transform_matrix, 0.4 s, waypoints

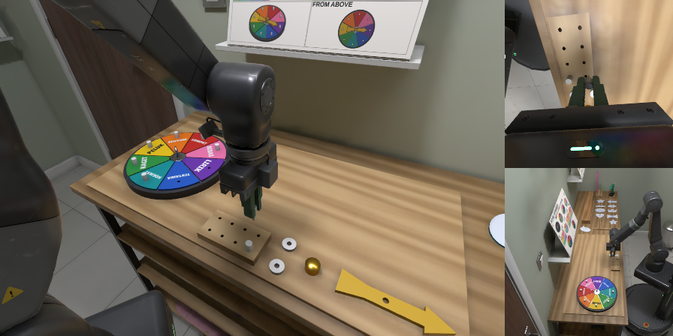R 365 159 93, 0 0 -100, 82 57 0, 12. Base. Camera 241 -153 444, 30 73 -61, 91 -41 -5
matrix: -0.569 0.822 0.002 0.365 0.822 0.569 -0.004 0.159 -0.004 0.000 -1.000 0.093; gripper: 0.012
base: 0.000 0.000 0.000

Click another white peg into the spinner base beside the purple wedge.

matrix: -0.570 0.822 0.001 0.350 0.822 0.570 -0.003 0.315 -0.003 -0.001 -1.000 0.102; gripper: 0.000
